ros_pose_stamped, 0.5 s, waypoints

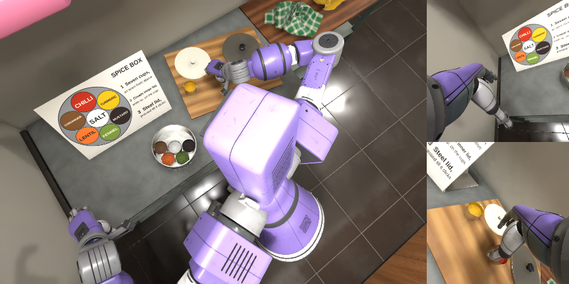R 422 -351 110, 0 -16 -99, 99 -11 2, 40, tips 15 9 124, 15 84 125, 6 43 74, -10 40 66. L 391 317 325, 0 0 -100, -100 0 0, 96, tips 15 12 123, 21 -106 124, 4 -106 125, -13 -107 122. Base. Camera 180 131 1060, 9 -24 -97, -84 -54 5
right_pose: {position: {x: 0.4218, y: -0.3513, z: 0.1100}, orientation: {x: 0.744, y: 0.663, z: -0.054, w: 0.062}}
right_gripper: {position: 0.0398}
right_thumb: {thumb_x: 0.0151, thumb_y: 0.0089, thumb_z: 0.1243}
right_index: {index_x: 0.0153, index_y: 0.0842, index_z: 0.1252}
right_middle: {middle_x: 0.0061, middle_y: 0.0433, middle_z: 0.0737}
right_ring: {ring_x: -0.0102, ring_y: 0.0405, ring_z: 0.0656}
left_pose: {position: {x: 0.3910, y: 0.3169, z: 0.3251}, orientation: {x: 0.707, y: -0.707, z: 0.001, w: 0.001}}
left_gripper: {position: 0.0960}
left_thumb: {thumb_x: 0.0150, thumb_y: 0.0120, thumb_z: 0.1231}
left_index: {index_x: 0.0211, index_y: -0.1057, index_z: 0.1242}
left_middle: {middle_x: 0.0040, middle_y: -0.1062, middle_z: 0.1253}
left_ring: {ring_x: -0.0126, ring_y: -0.1069, ring_z: 0.1215}
base: {forward: 0.0000, left: 0.0000, turn_left: 0.000}

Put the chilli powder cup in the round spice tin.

right_pose: {position: {x: 0.4146, y: -0.4250, z: 0.1000}, orientation: {x: 0.702, y: 0.705, z: -0.072, w: 0.075}}
right_gripper: {position: 0.0404}
right_thumb: {thumb_x: 0.0150, thumb_y: 0.0094, thumb_z: 0.1243}
right_index: {index_x: 0.0144, index_y: 0.0844, index_z: 0.1252}
right_middle: {middle_x: 0.0061, middle_y: 0.0431, middle_z: 0.0735}
right_ring: {ring_x: -0.0102, ring_y: 0.0404, ring_z: 0.0657}
left_pose: {position: {x: 0.3916, y: 0.3172, z: 0.3254}, orientation: {x: 0.707, y: -0.707, z: 0.000, w: 0.000}}
